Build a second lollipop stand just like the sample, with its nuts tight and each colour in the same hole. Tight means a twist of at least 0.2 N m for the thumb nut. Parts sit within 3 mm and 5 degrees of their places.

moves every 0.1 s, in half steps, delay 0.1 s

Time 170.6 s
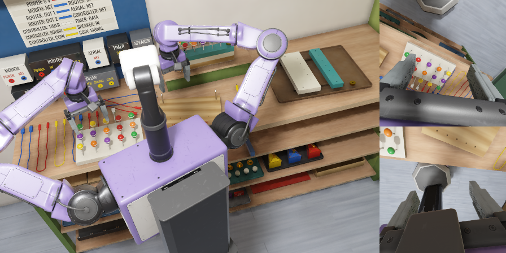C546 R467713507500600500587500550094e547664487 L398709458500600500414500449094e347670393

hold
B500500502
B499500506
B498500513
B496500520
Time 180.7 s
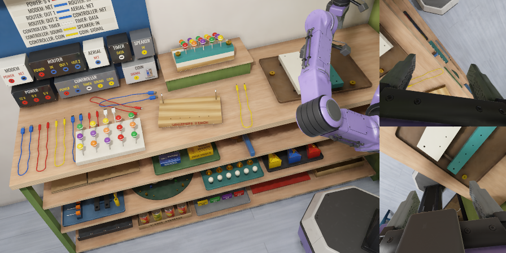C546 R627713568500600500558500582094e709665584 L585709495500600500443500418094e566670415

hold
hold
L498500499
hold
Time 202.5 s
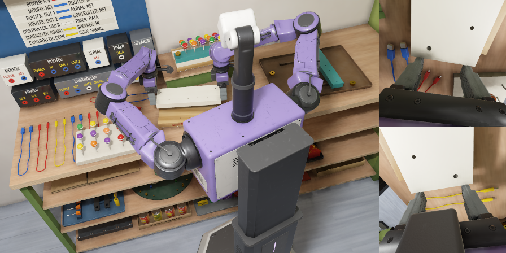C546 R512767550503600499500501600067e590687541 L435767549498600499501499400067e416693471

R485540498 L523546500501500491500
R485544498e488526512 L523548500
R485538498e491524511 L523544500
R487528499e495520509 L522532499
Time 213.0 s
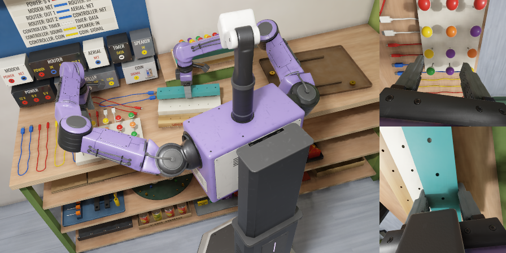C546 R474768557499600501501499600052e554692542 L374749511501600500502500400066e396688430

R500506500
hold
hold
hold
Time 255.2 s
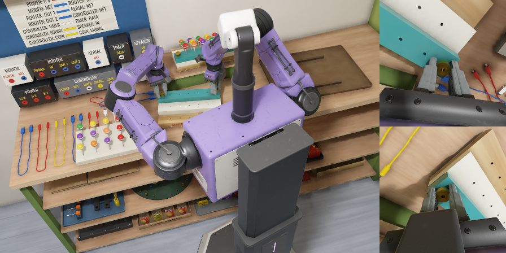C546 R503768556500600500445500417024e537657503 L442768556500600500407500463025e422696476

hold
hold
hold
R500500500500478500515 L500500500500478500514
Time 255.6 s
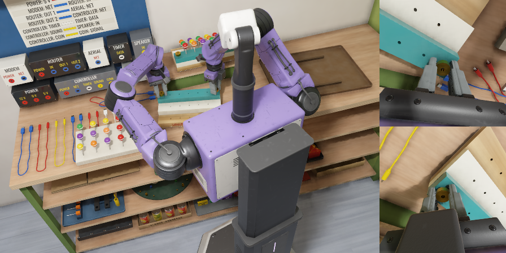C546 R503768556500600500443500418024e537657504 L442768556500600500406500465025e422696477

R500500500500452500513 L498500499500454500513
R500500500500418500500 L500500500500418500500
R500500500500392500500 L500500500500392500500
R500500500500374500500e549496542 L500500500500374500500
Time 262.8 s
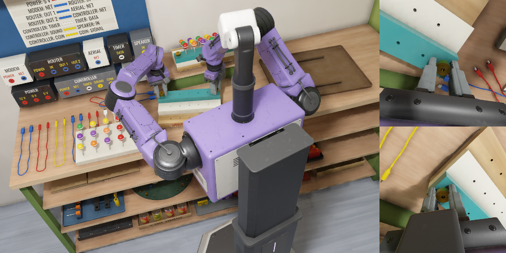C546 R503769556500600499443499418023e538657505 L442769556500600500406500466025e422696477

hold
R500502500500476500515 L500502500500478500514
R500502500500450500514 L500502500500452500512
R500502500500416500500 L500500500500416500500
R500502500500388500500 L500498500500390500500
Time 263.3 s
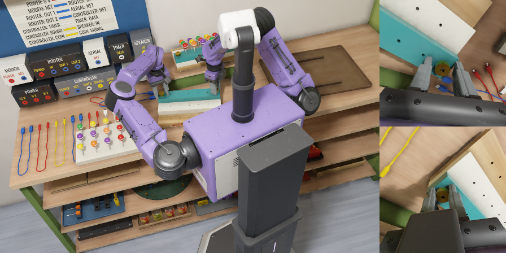C546 R503769556500600499463499407023e540657506 L442769556500600500416500446037e422697477

R500502500500372500500 L500500500500372500500
R500502500500364500500e552502546 L500500500500364500500
R500502500500362500500 L499500502500362500500
R498502499500362500500 L499500502500362500500
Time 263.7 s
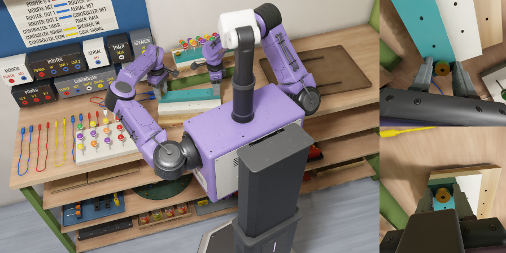C546 R504769556500600500537500407037e547657513 L442769556500600500476500403037e422697477

R498502499500362500500 L500500500500362500500
R498502499500362500500e556518551 L500500500500362500500
R500502500498362499500 L498500499500362500500
R499502502497362501500 L500500500500362500500
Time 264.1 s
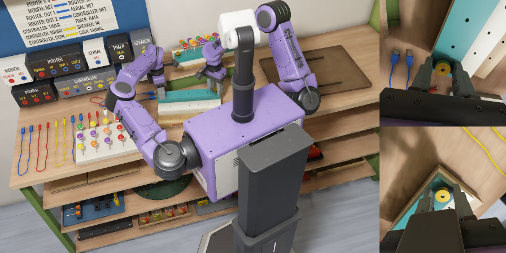C546 R504769555500600500588500452037e556659521 L443769556500600500544500410037e422697477

R500500500498362499500 L500500500500362500500
R500500500500362500500e553534547 L500500500502362501500
R499500497500362500500 L500500500500362500500
R500500500500364500500 L500500500500362500500
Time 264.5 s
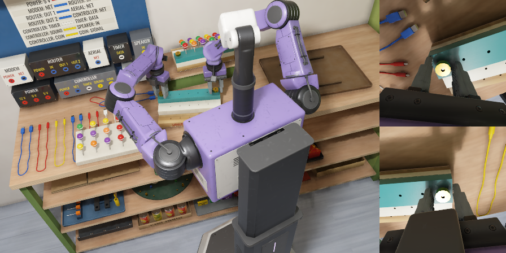C546 R504769556500600500595500530037e565664528 L443769556500600500595500468037e422698476

R502502501500364500500e548544541 L500500500500362500500e503496502
R501500503500364500500 L500500500499362502500
R500500500500362500500 L500500500499362502500
R500500500500362500500e538548533 L501500498500362500500
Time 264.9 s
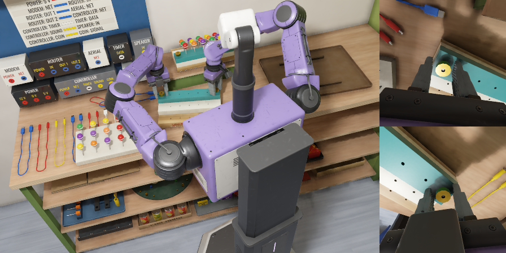C546 R504769556500600500546500589037e573671535 L443769556500600500589500545037e422697477

R500502500500362500500 L500500500500362500500
R500502500500364500500 L500500500500362500500
R500502500500364500500e529548525 L500500500500362500500
R500502500500362500500 L500500500500362500500
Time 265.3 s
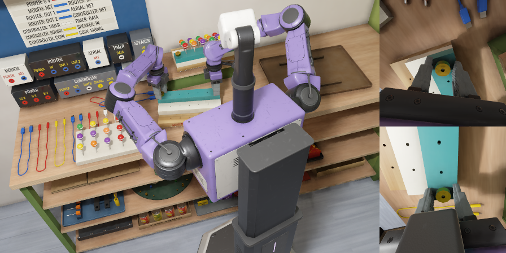C546 R504769557500600500469500595037e578679539 L443769557500600500530500595037e422698477

R500502500500362500500 L500500500500362500500
R500500500500366500500e520544517 L500500500500364500500
R498500499500384500500 L498500499500384500500
R500500500500412500500 L498500499500412500500
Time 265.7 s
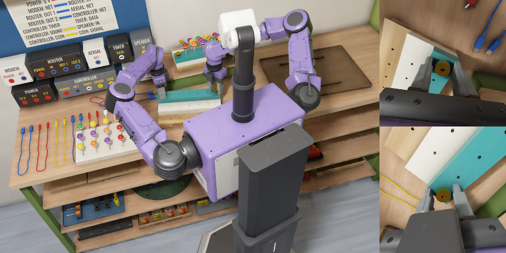C546 R504769557500600500411500545037e582686542 L443769557500600500454500589037e421699476

R500500500500466500500 L500500500500466500500
R500502500500520500480 L500500500500518500480
R501502498500572500500e491484495 L500500500500570500500
R501502498500606500500 L500500500500606500500
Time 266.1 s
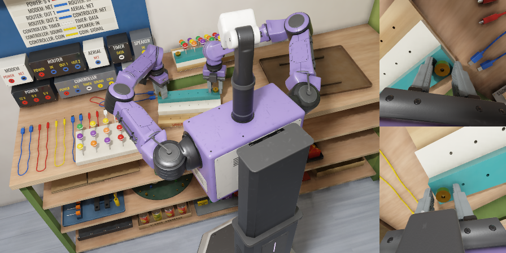C546 R503769557500600500405500530023e582686542 L443769557500600500440500580024e421699476

R501502498498626499500 L500500500500628500500
R501502498498636499500e475458483 L500500500500636500500
R501502498498638499500 L500500500500638500490
R501502498501638498490e471456478 L500500500500638500500
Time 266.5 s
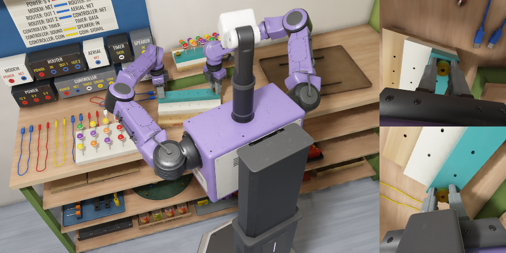C546 R504769557500600500447500585023e579680540 L443769557500600500506500600024e422698477

R501502498499638497500 L500500500500638500500
R501502498499638497500 L500500500500638500500
R501502498500638500500e464456471 L500500500500638500500
R501502498500638500500 L500500500500638500500
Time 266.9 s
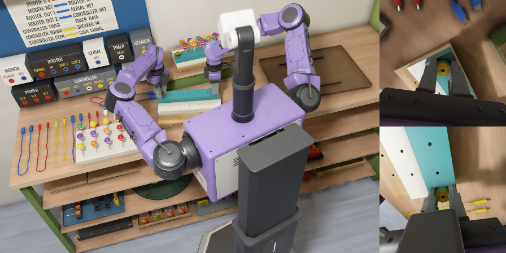C546 R504769557500600500533500594023e573672535 L443769556500600500582500558024e422698477

R501502498500638500500 L500500500500638500500
R501502498500638500500e455458463 L500500500500638500500
R500502500498638499500 L500500500500638500500
R500502500498634499500 L500500500500634500500
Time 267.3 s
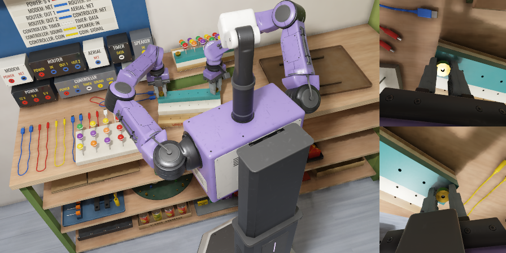C546 R504769556500600500586500552023e566665529 L443769556500600500600500492024e422697477

R500500500500492500500 L500500500500492500500
hold
L500500500500438500500
R500500500500478500500
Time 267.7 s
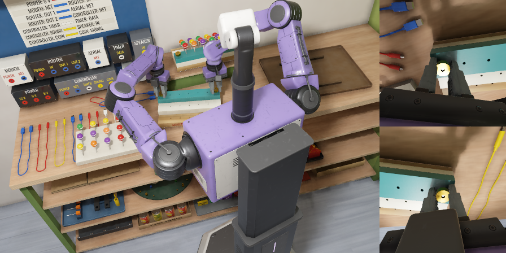C546 R504769556500600500590500544023e566664529 L443769556500600500598500483024e422697477

hold
R500500500500498500500e507504504
R500500500500516500500
R500500500500538500500
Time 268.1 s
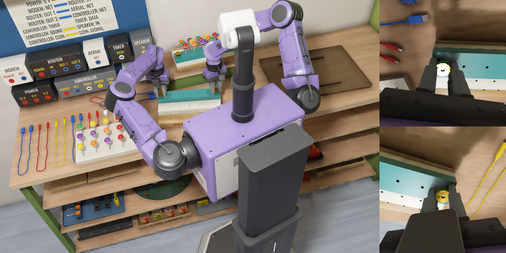C546 R504769556500600500589500546023e566665529 L443769556500600500599500486024e422697477

R500500500500572500500
R500500500500600500500e465476469
R501500498500620500500
R500500500500628500500
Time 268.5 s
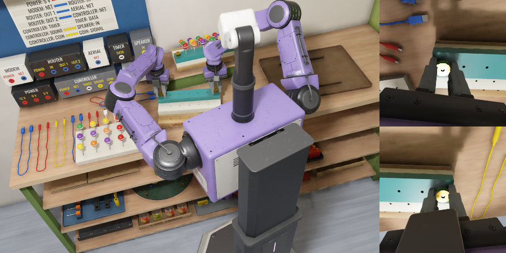C546 R504769556500600500600500505023e561661525 L443769556500600500599500486024e422697477

R500500500500632500500
R500500500500500500500e500500500
hold
hold
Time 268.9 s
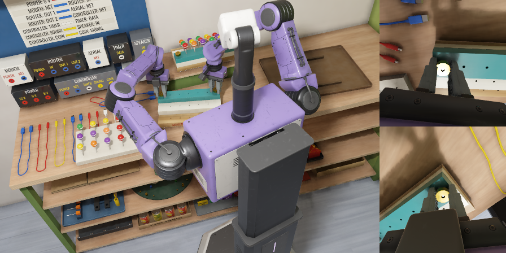C546 R504769556500600500593500463023e558660522 L443769556500600500599500486024e422697477

hold
hold
R500500500500498500500 L500500500500504500500
R500500500500506500500 L500500500500526500500
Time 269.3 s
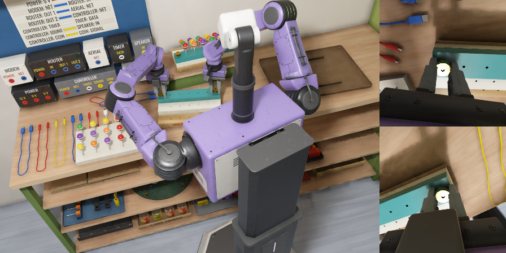C546 R504769556500600500597500477023e559660523 L443769556500600500599500486024e422697477

R500500500500516500500 L500500500500550500500
R500500500500522500500 L500500500500566500500
R500500500500524500500 L500500500500566500500
L500500500500548500500
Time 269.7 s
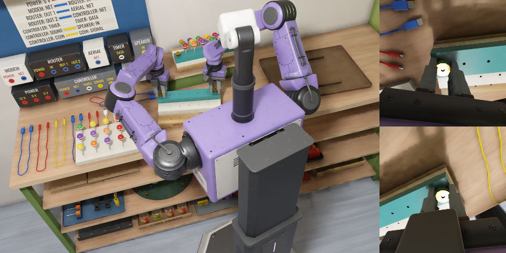C546 R504769556500600500595500468023e558659522 L443769556500600500591500458024e422697477

hold
hold
hold
hold
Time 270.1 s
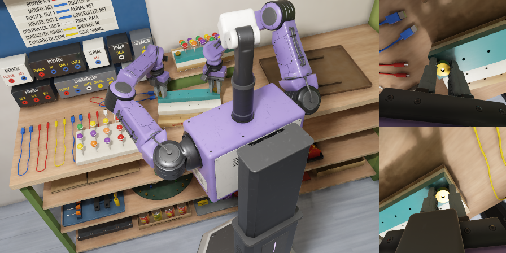C546 R504769556500600500594500465023e557659521 L443769556500600500586500448024e422697477

R500500500500520500500
R500500500500536500500
R500500500500548500500
R500500500500546500500
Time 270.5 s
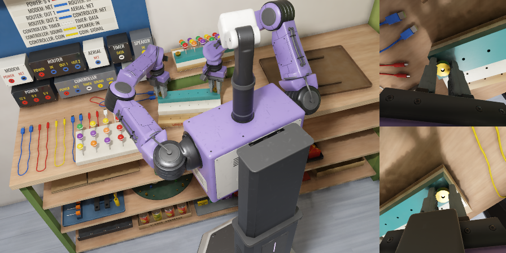C546 R504769556500600500588500452023e555659520 L443769556500600500585500448024e422697477

R500500500500534500500
R500500500500520500500
hold
hold
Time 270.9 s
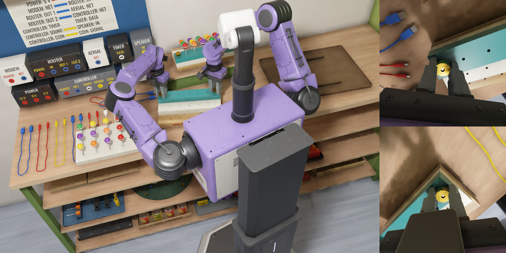C546 R504769556500600500580500440023e554658518 L443769556500600500585500448024e422697477

hold
R500500500500502500515 L500500500500502500514
hold
hold
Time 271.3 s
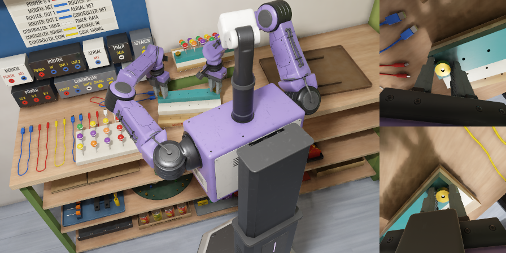C546 R504769556500600500580500440038e554658518 L443769556500600500585500447038e422697477

hold
R503494499 L500496500
R506470501 L500474500
R520446505500500500540e539478486 L498450496500494500500
R557436518500500500540e567472487 L486440477500474500500
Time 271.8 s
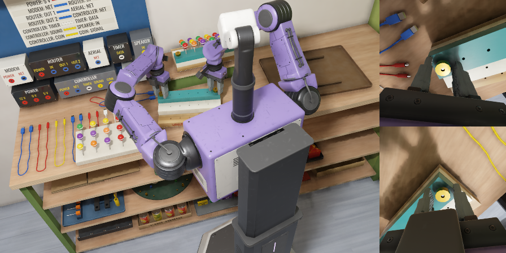C546 R504766556500600500579500439052e556656517 L443767556500600500585500447038e422696476

R598442532500500500526e589474489 L472448457500450500500
R631456543e602478490 L459468437500428500500
R646466550e607486491 L449488426500412500500
R652474551e605494489 L444502419500404500500
